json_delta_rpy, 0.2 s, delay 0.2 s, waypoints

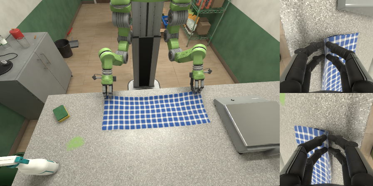R 545 -317 51, 50 -10 -86, -87 -3 -50, 0, tips 18 -6 148, 18 10 147, -18 10 148, -18 -5 148. L 550 275 51, 50 10 -86, 86 -3 50, 0, tips 18 5 148, 18 -11 148, -18 -9 148, -18 7 148. Camera 1028 -150 741, -58 5 -81, 8 100 0

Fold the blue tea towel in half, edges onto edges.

{"right": {"position": {"x": -28.5, "y": 0.2, "z": -18.1}, "rotation": {"roll": 0.5, "pitch": 1.7, "yaw": 0.0}, "thumb": {"thumb_x": 0.1, "thumb_y": 12.7, "thumb_z": -5.9}, "index": {"index_x": 0.0, "index_y": -16.6, "index_z": -7.5}, "middle": {"middle_x": 0.0, "middle_y": -18.4, "middle_z": -8.2}, "ring": {"ring_x": 0.0, "ring_y": 18.3, "ring_z": -8.7}}, "left": {"position": {"x": -29.3, "y": 0.8, "z": -18.8}, "rotation": {"roll": 0.1, "pitch": 1.5, "yaw": 0.0}, "thumb": {"thumb_x": -0.1, "thumb_y": -11.7, "thumb_z": -5.3}, "index": {"index_x": 0.0, "index_y": 17.3, "index_z": -7.3}, "middle": {"middle_x": 0.0, "middle_y": 16.9, "middle_z": -7.7}, "ring": {"ring_x": 0.0, "ring_y": -17.8, "ring_z": -8.6}}}
